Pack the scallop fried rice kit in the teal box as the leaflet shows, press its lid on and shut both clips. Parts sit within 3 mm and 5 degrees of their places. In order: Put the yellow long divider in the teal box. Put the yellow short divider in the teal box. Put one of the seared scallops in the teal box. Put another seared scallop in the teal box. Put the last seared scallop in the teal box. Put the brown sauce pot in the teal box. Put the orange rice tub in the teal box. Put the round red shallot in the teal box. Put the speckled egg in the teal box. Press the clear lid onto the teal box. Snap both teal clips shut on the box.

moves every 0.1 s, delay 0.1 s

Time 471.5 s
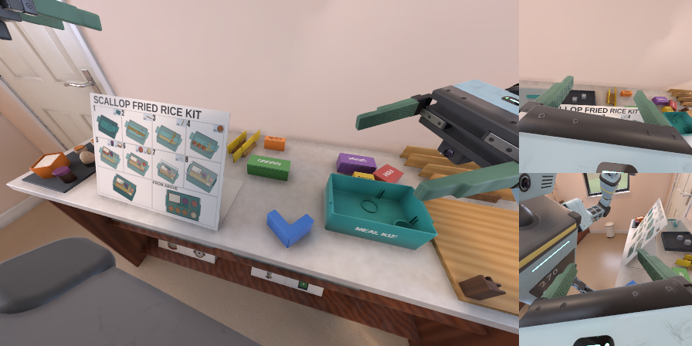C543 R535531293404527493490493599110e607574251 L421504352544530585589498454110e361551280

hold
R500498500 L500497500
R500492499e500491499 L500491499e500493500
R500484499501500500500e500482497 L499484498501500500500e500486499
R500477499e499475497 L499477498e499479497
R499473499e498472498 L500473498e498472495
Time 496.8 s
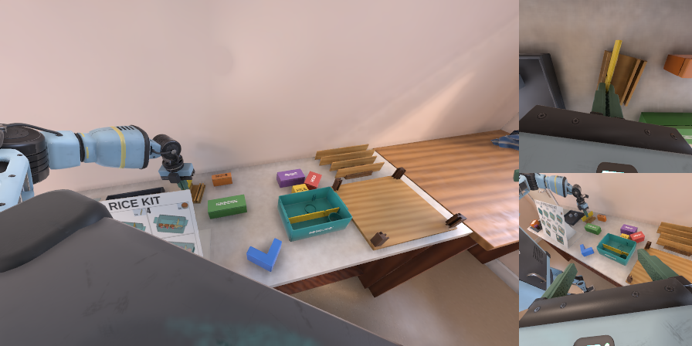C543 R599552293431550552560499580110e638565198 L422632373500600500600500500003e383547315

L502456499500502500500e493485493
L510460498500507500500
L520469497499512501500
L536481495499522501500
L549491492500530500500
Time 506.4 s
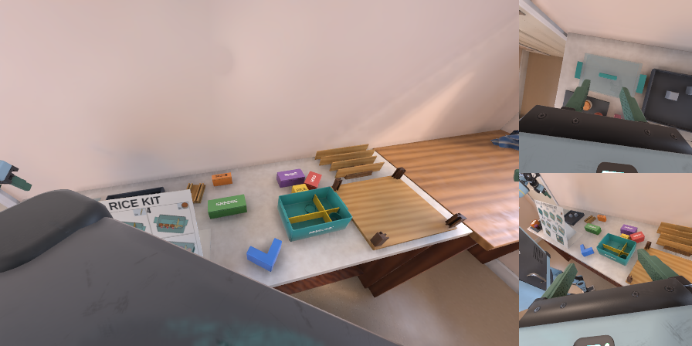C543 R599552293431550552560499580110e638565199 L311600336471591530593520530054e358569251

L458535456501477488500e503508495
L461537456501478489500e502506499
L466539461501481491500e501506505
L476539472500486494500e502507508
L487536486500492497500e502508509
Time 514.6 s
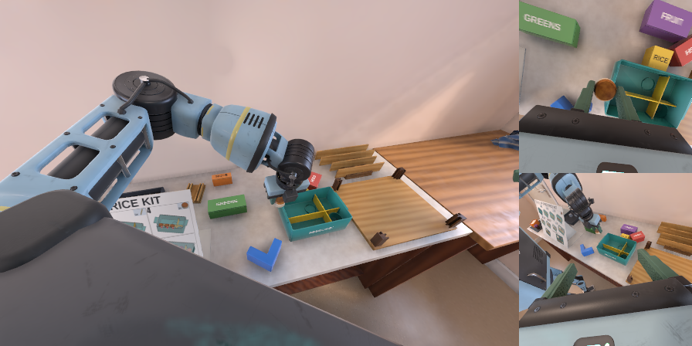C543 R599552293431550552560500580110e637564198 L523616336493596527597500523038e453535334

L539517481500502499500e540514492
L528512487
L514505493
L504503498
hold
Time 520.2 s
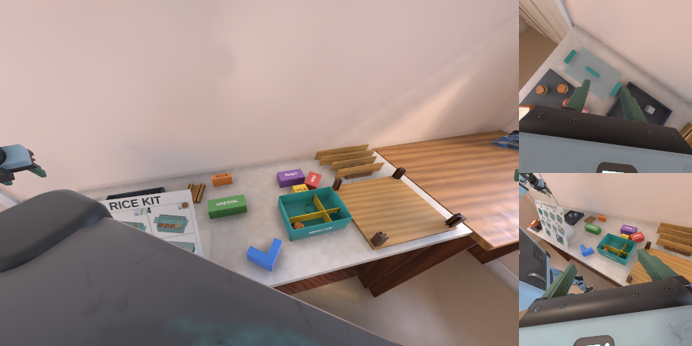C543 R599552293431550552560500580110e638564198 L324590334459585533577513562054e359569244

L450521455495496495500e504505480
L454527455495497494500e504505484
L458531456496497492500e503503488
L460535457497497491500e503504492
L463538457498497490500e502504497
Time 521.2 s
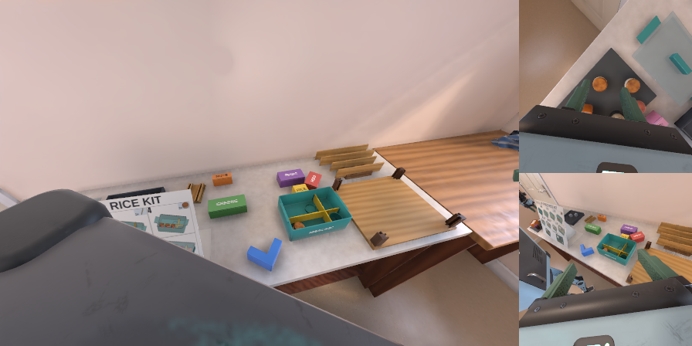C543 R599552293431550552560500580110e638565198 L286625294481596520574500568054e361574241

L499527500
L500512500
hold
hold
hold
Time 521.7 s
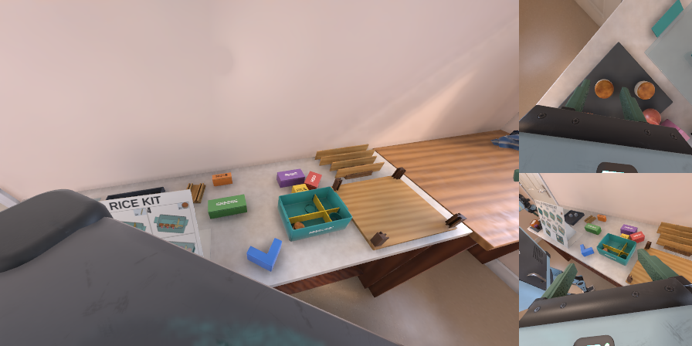C543 R599552293431550552560499580110e638565198 L285634294481596521574500568054e361577242

L502505499
L504511497
L503514497
L501514499500500500497e503508503
L500512500e502507505
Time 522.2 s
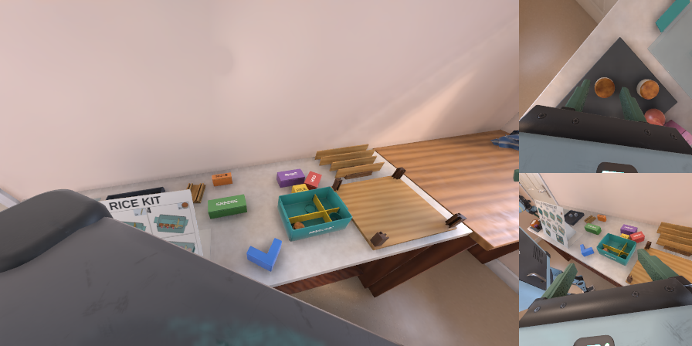C543 R599552293431550552560499580110e638565198 L287638293481596520574500568054e362579242

L500509500e502505503
L500505500
hold
L500500500500500500497
hold
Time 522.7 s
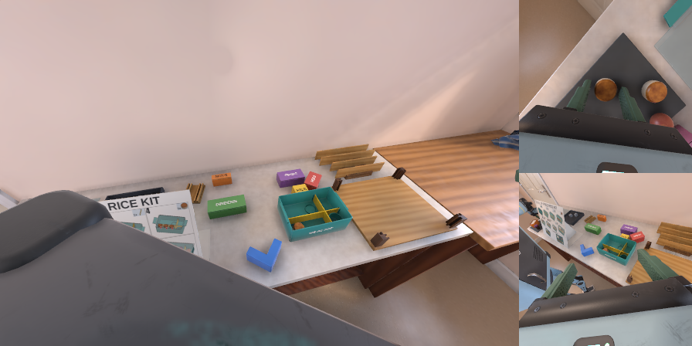C543 R599552292431550552560499580110e638564198 L286642292481596521574500568048e363580242

L500500501500500500497
hold
L500500500500500500497
hold
L500500500500500500497
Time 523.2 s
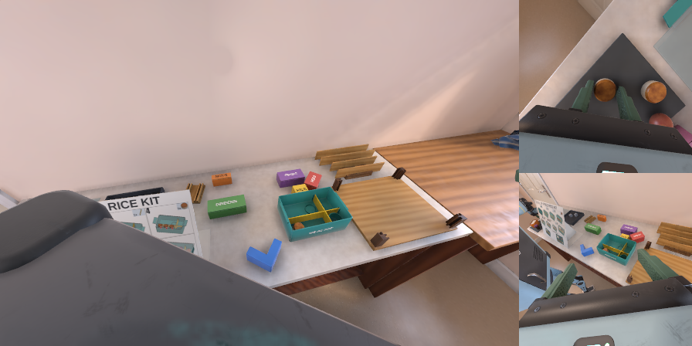C543 R599552292431550552560499580110e638564198 L286642292481596521574500568042e363580242

hold
L500500500500500500497
hold
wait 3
L500490500
L500478500
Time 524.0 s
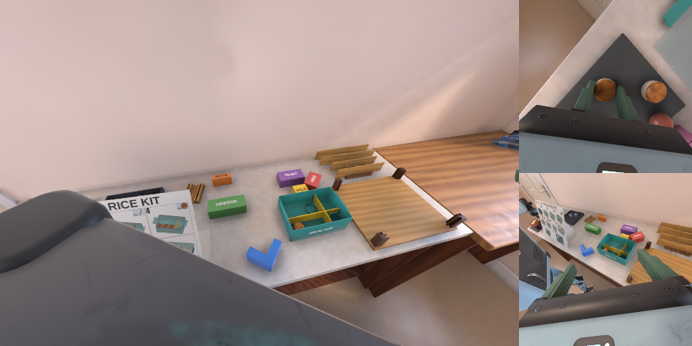C543 R599552292431550552560499580110e638564198 L286639292481596521574500568037e362580241

L501468500
L501461500
L502460502e496487494
L505462506e497489496
L511467512500501500500e497491497
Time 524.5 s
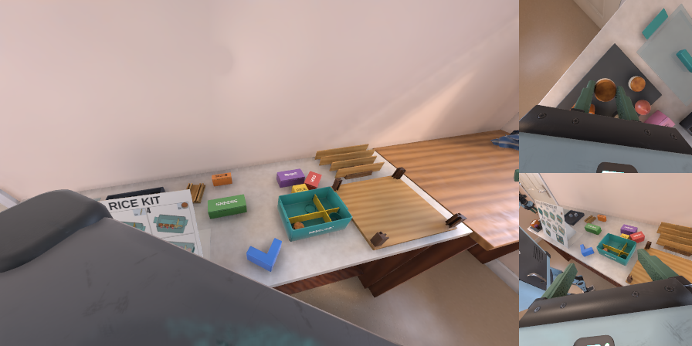C543 R599552293431550552560499580110e638564198 L288619295481596521574500567037e361573238

L518472518e499494497
L524476524500501500500e499496499
L526480525500502500500e498497502
L517489516
L506497505
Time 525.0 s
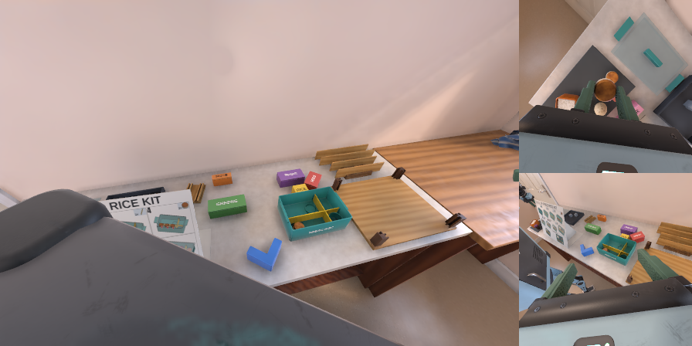C543 R599552293431550552560499580110e637565198 L299609305481596521575500566037e360571237

hold
hold
hold
L516489516500501500500
L533479532500503500500e497497510
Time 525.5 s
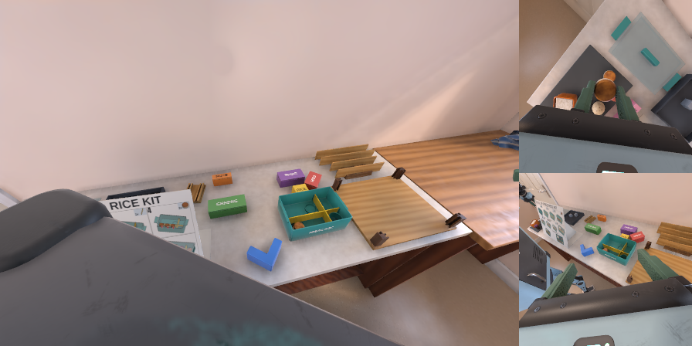C543 R599552293431550552560499580110e638565199 L302607307482596521576500565037e360570238

L540476538500503500500e496495514
L541477537500503499500e497496515
L543480534500503499500e497496515
L546483532500503500500e497496516
L548485531500503500500e497494517
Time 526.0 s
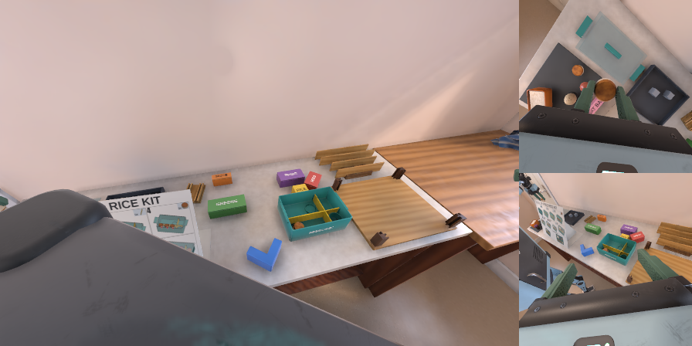C543 R599552293431550552560499580110e638564198 L328595328483596522580500560037e358568246

L549485529500503499500e497493519
L550486528500503499500e498494521
L550487526500503500500e498492523
L552489524499503500500e499492525
L554489523500503499500
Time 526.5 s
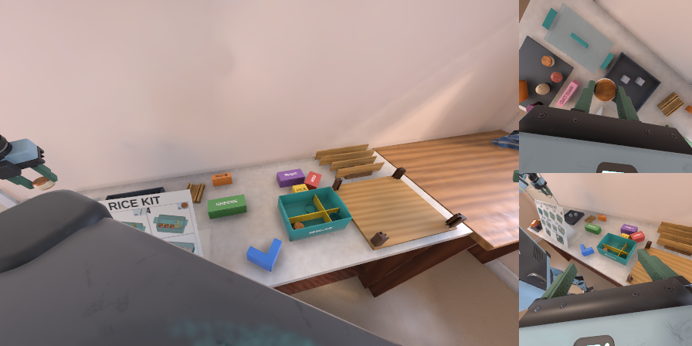C543 R599552293431550552560499580110e638564198 L353588341484596523582500557037e357564257

L555493521500503499500
L555492519500503500500
L557493517500504500500
L557494515500504499500
L557496513500503499500
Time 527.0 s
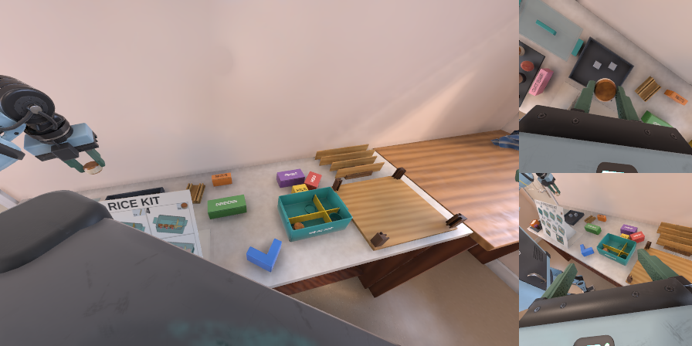C543 R599552292431550552560499580110e638564198 L383584350486596524586500551037e358555272

L558498512500503500500
L558499510500504500500
L558500509500504499500
L559502508500503499500
L558503507500503500500e521478538
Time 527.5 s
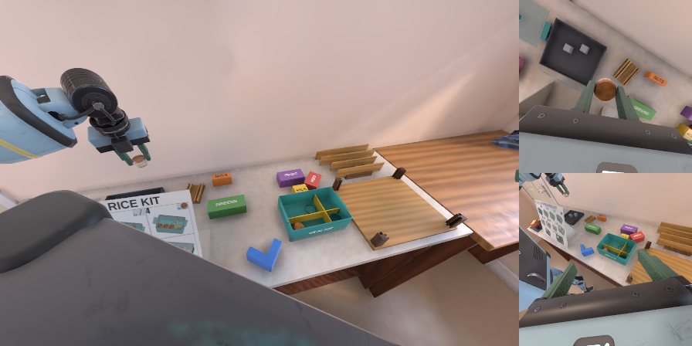C543 R599552292431550552560499580110e638564198 L416583356487596524589500546037e366545292

L558503505500504500500e525476537
L559503504501504499500
L559508503500503499500
L558508503500503499500
L558509501500504500500
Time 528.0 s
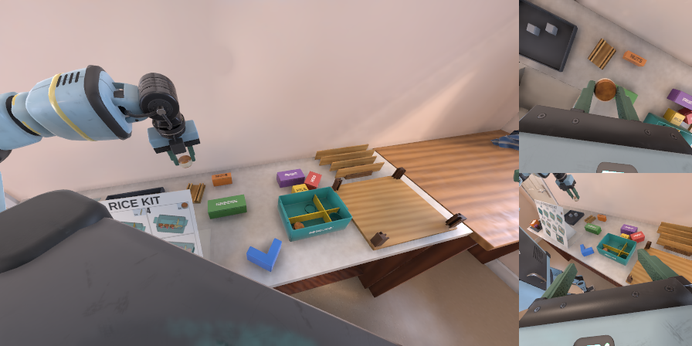C543 R599552293431550552560499580110e638564198 L451587358489596525592500540037e383535313

L558510499500504500500e544488532
L558511497500503499500e546490528
L558511495500503499500e548494526
L557512492500503500500e550497523
L556514490500503500500e551500520
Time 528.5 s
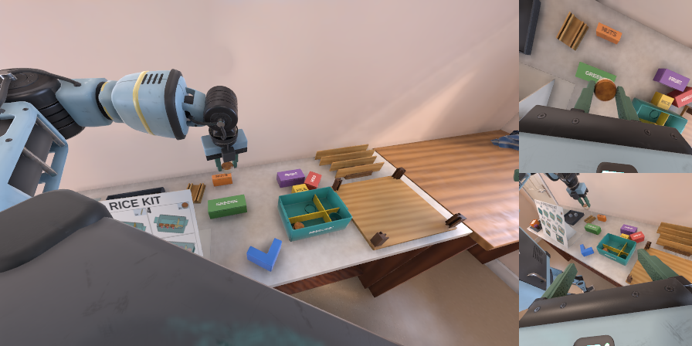C543 R599553293431550552560500580110e638565198 L480593355490596525594501535037e410531329

L556513489501503499500e551501515
L555516486500503499500e552505512
L555516485500504499500e552506509
L554518485500504500500
L552520486500503500500
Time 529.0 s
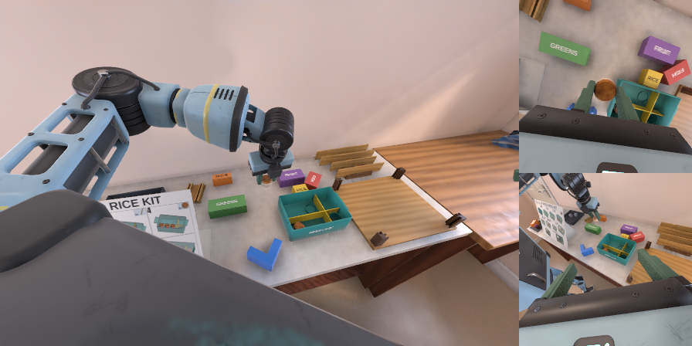C543 R599552293431550552560500580110e638565198 L510602348492596526596501529037e439533335

L552519486501503499500
L552523485500503499500
L552525485500503500500
L551525485500503500500
L549524486500503499500
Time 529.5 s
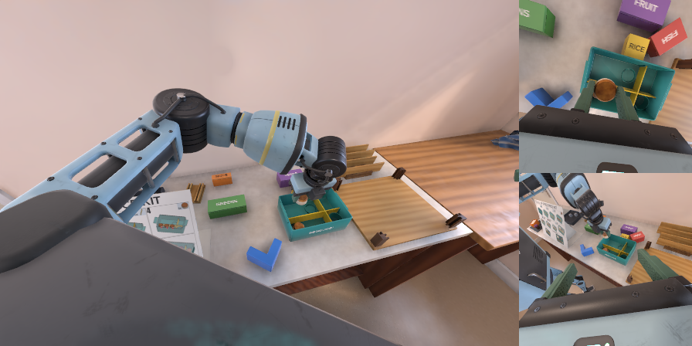C543 R599552293431550552560500580110e637564198 L541616338493596526597501523037e468543331

L539518488501502499500
L528512491
L515506496
hold
hold
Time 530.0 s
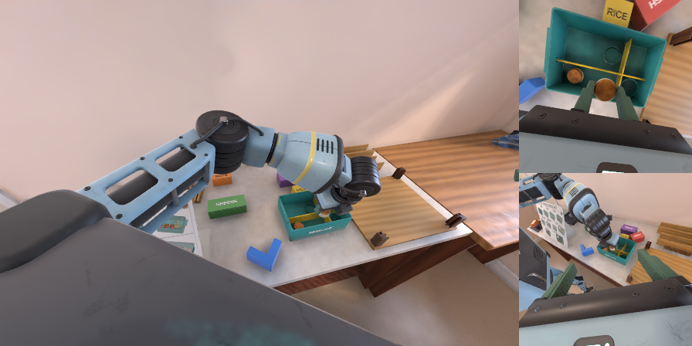C543 R599552293431550552560499580110e638564198 L552621335494596527597500522037e480548325

hold
L500511500
L500523500
L500529500e505514496
L501528500
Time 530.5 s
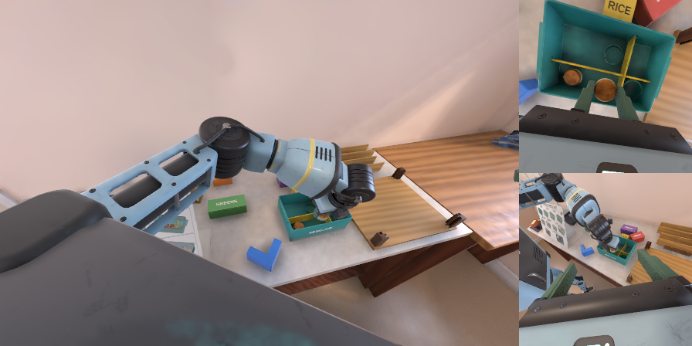C543 R599552293431550552560500580110e638564198 L552629335494596527597500522037e481553324

L500527500500501500500
L499526499
L500518500
L500511500
L500505500
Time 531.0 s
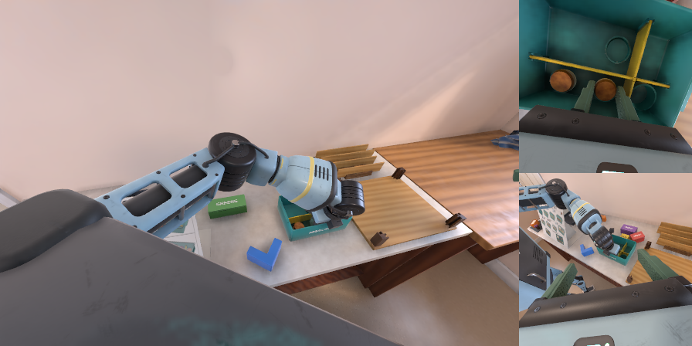C543 R599552293431550552560500580110e638565198 L552640336494596527598500521037e483559323

hold
hold
L500500500500500500503
hold
L500498500
L500489500
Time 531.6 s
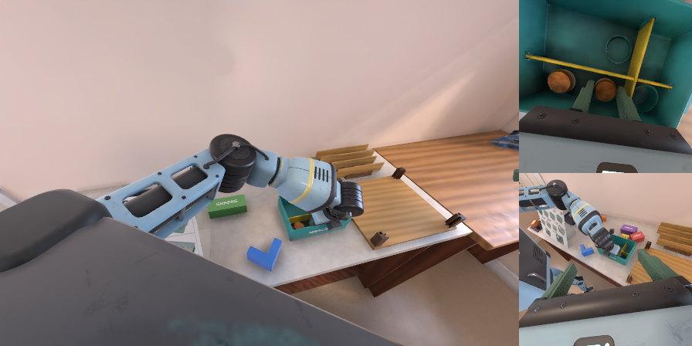C543 R599552293431550552560499580110e638565198 L552641336494596527598500521040e483559323

L499480500
L491485499
L482495497500500500475
L478501497
L482500497
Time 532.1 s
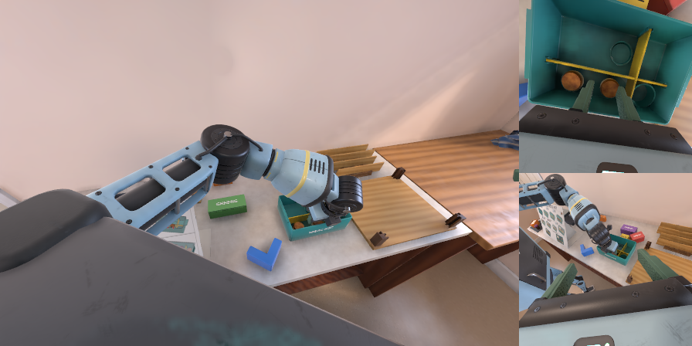C543 R599552293431550552560500580110e638565198 L546635335494596527598500521032e477555327

L490500497
L497500499
hold
L500500500500499500493
hold
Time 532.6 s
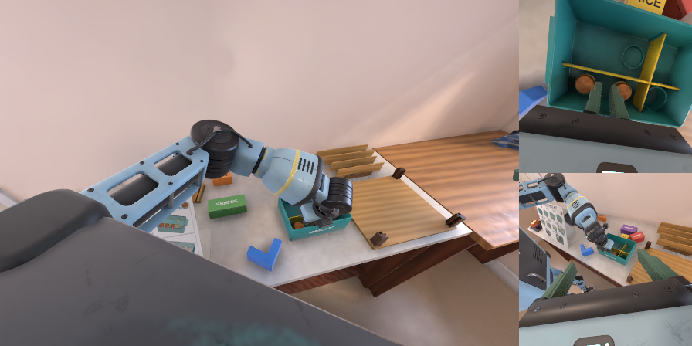C543 R599552293431550552560500580110e638565198 L543635334494596527598500522015e474554328

hold
L500500500
L500502500
L500511500
L500519500
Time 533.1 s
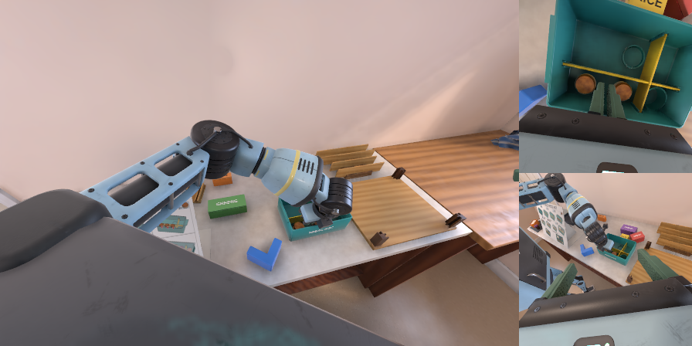C543 R599552293431550552560499580110e638565198 L543638334494596527597500522007e475556328

L499517500
L499509500500501500527
L499503500
L499501500500500500500
hold
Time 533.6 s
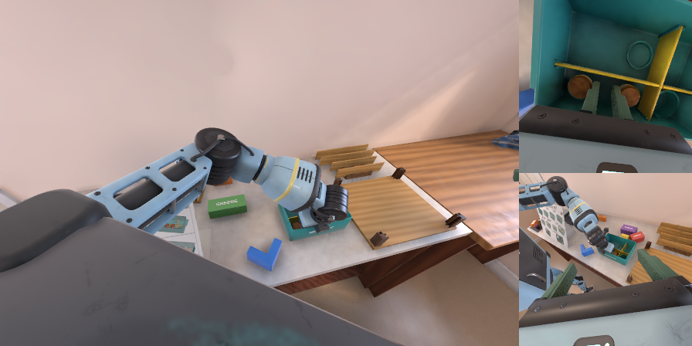C543 R599552293431550552560499580110e638565198 L542642334494596527598500522034e475559327

hold
hold
L500484500500500500496
L500467500
L499455500e494470505
L496452501
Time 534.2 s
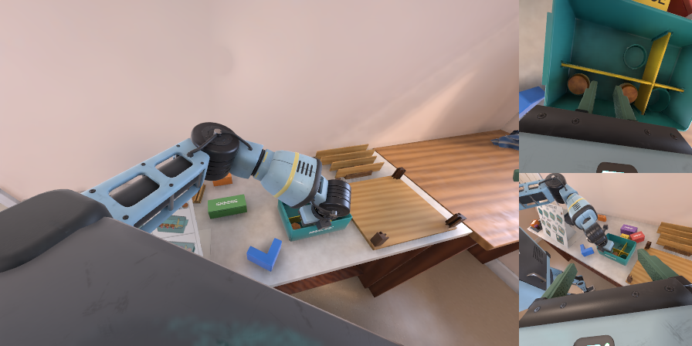C543 R599552293431550552560499580110e638565198 L542633334494596527598500522030e473551329

L485455508501503497500
L471462516503506494524
L459468523504508492500
L453471525505510491500
L451475526506510492500e427484503
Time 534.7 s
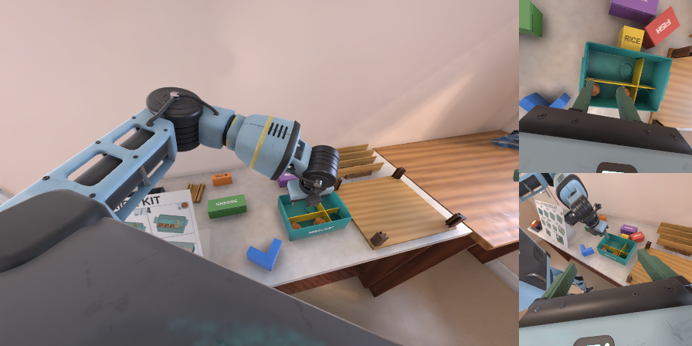C543 R599552293431550552560500580110e638565198 L525609343509594533599487509054e446538335

L450477526507509494500e430487496
L449478526508509496500e433491491
L447480525509508499500e437494486
L445482525510507502500e442496482
L444482524510507504500e444496477
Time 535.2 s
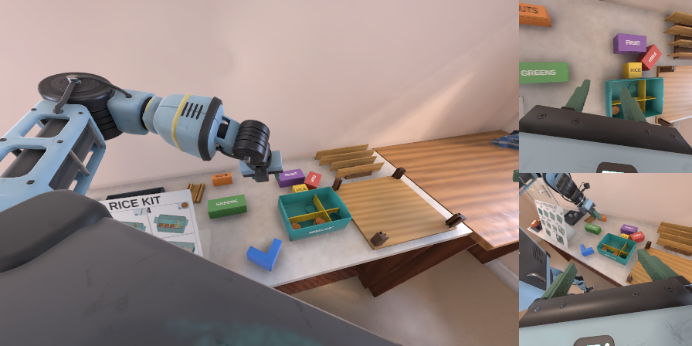C543 R599552293431550552560500580110e638564198 L500598356521588544598481492054e410533329

L442487520509506507500e450501476
L441486518508506509500e453502473
L440488514505506511500e457504471
L438487510504505512500e459504468
L436489506503505514500
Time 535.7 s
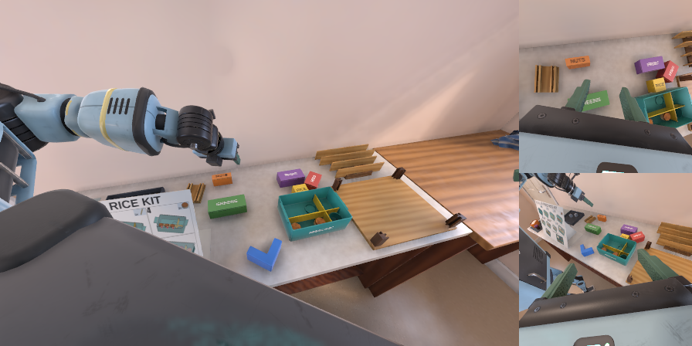C543 R599552293431550552560499580110e638565198 L467591366514583554598498478054e384534314

L436492503502505515500
L436492500501505515500
L436492498500505514500
L436494496499505514500
L435495495499505515500
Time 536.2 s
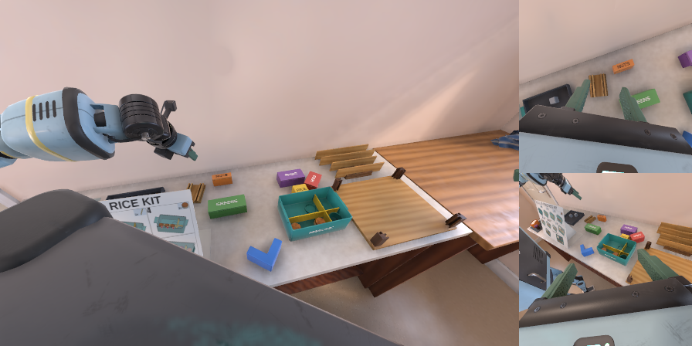C543 R599552293431550552560499580110e638565198 L429586366496583555591526468054e366545294

L436497495498505515500
L435498496497505515500
L435499495497505514500e490523466
L435501493496505514500e491523469
L436503490495505514500e494521470
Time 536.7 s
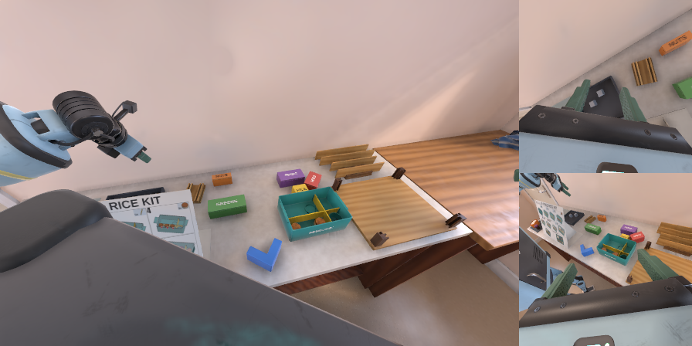C543 R599552292431550552560500580110e637564198 L393585362479583552577546457054e359557274

L438503487495505513500e495518468
L439508482493505512500e497514470
L439508479493505512500e498511469
L440509477492505510500e499510470
L442513475490506507500e500507473
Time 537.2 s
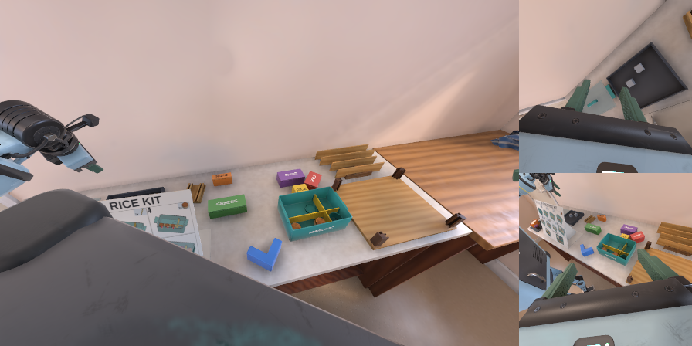C543 R599552293431550552560500580110e638565198 L359589353466583544561555443054e357565258

L443514474488506505500e500503477
L445516472486506503500e500500483
L448518471485506499500e500499489
L450521469485506497500e500498492
L453524467485507496500e500498494
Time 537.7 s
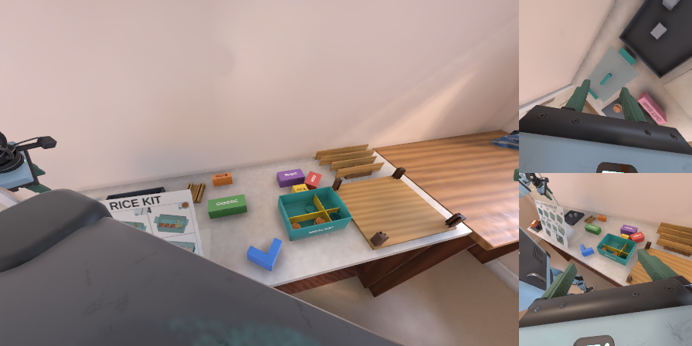C543 R599552293431550552560500580110e638565198 L329598338469592526552539424054e357565249

L456526465485507495500e499495498
L459529463486507493500e499495500
L462531461487507491500e499497503
L464531461488507491500e499498508
L467532464489507491500e499497514
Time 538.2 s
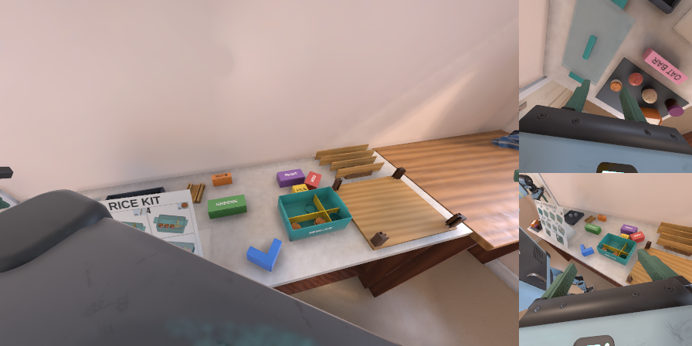C543 R599552293431550552560499580110e638564198 L307614318485599504544511411054e357564250

L477534475492505494500e500501516
L487534485496503496500e501504512
L495535494e502509509
L499533499499500500500e503511508
L500520500
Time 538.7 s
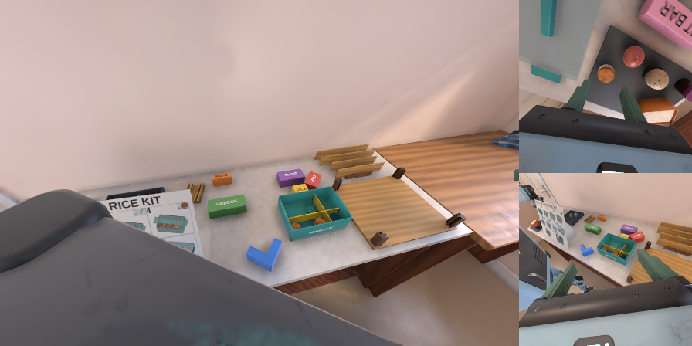C543 R599552293431550552560499580110e638565198 L300632310493600497540500408054e358567257

hold
L500500500
hold
L500502500
L501510501
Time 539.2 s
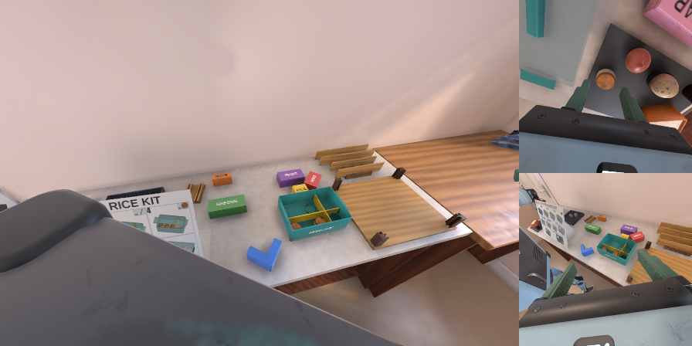C543 R599552293431550552560499580110e638564198 L300635310492600496540500408054e358567258

L502517501500500500497
L501515501
L501510501501500500497
L501505500
L500502499500500500497
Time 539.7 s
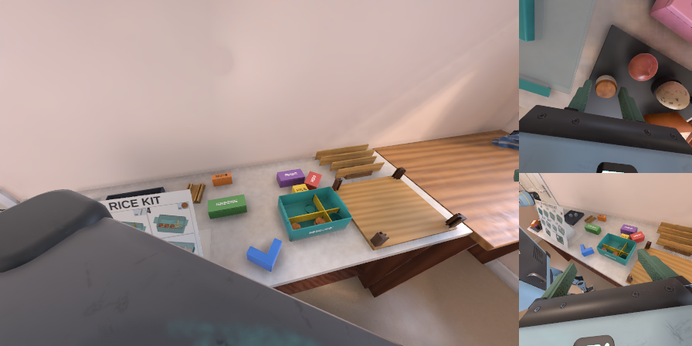C543 R599552293431550552560499580110e638564198 L301641310492600497540500408049e358569259

hold
L500499501500500500497
hold
L500500500500500500497
hold
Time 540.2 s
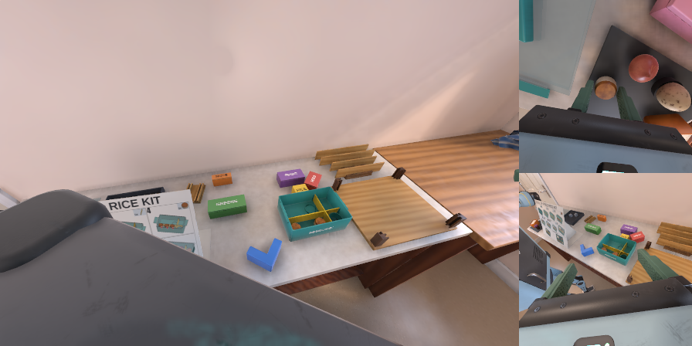C543 R599552293431550552560499580110e638564198 L301641310492600497540500408040e358569259

L500500500500500500497
L500500500
L500500500500500500497
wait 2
L500487500
L499473500
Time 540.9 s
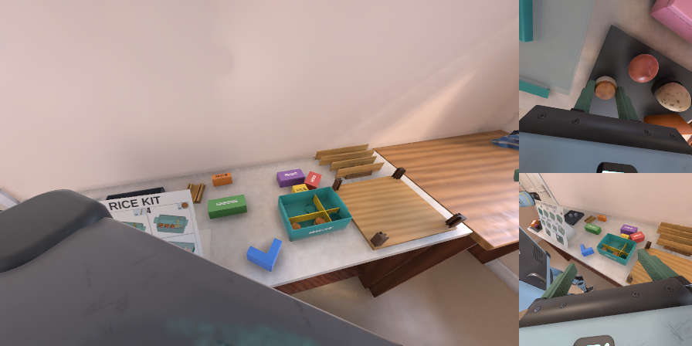C543 R599552293431550552560500580110e638564198 L301641310492600497540500408038e358568258

L500461500e497488491
L502455501e498489490
L508457505500499500500
L516463510500498500500
L527472519499497500500
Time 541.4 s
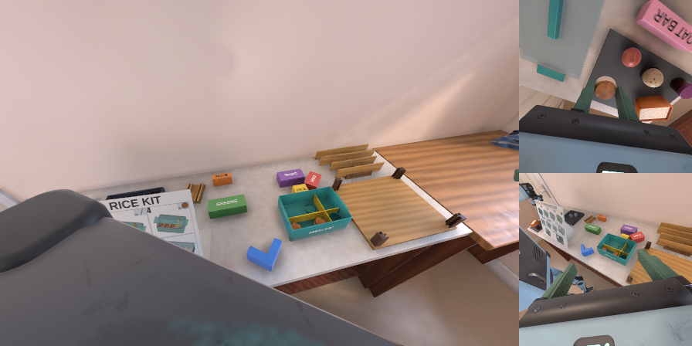C543 R599552293431550552560499580110e638565198 L303619312492600497541501409038e357562254

L532480524499497500500e500498503
L522489517500498500500
L508497506
hold
hold
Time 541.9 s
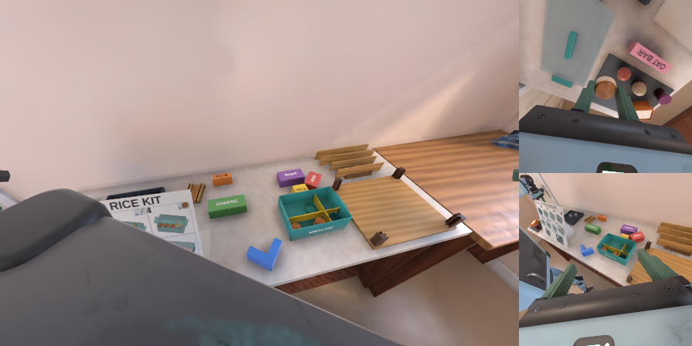C543 R599553293431550552560500580110e638565199 L313612319492600496544500410038e357561254

L520493514500498499500
L541487527500496499500
L550487531500496500500e500499513
L551490528500495500500e501501513
L553493525500495500500e501500514
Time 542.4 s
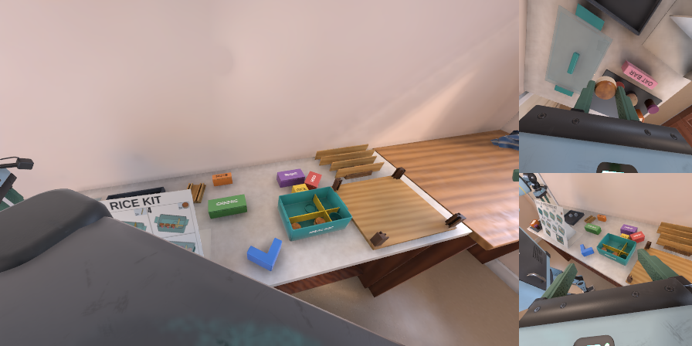C543 R599552293431550552560500580110e637565198 L333607331492600496550500413038e356560259

L554495522500495500500
L556495521500495499500
L557496520500495499500
L556497520500495499500e503493524
L556498521500495499500e505492529
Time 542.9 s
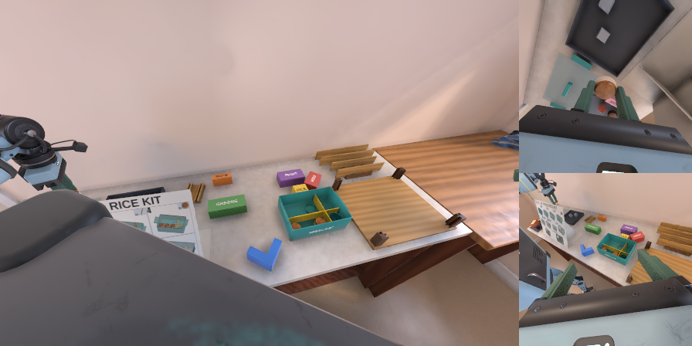C543 R599552293431550552560499580110e638565198 L361605341492600495557501418038e357557269

L556498520500494500500
L557499517500494500500
L558499515500495499500
L558500512500495499500
L558501510500494499500
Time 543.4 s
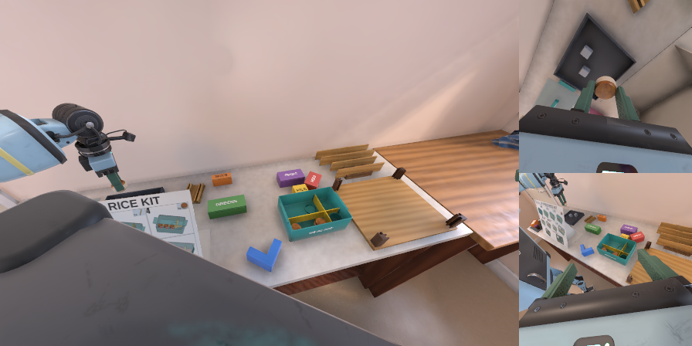C543 R599552293431550552560499580110e638564198 L392604350493600494565500424038e362550286

L558501508500494499500
L558500506500495500500e520484535
L558501504500495500500e523482534
L558501505501494499500e527484535
L559503505500494499500
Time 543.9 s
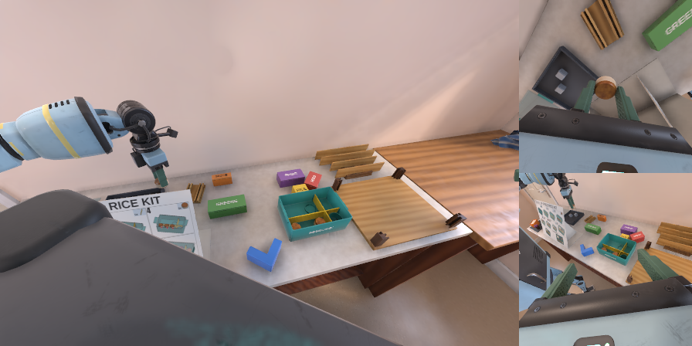C543 R599552293431550552560499580110e638565199 L428605355494600494574500433038e375542306

L558503505500494500500
L559500504501494500500
L559501501500495499500
L559502499500495499500e542491528
L559504496500494500500e544491525
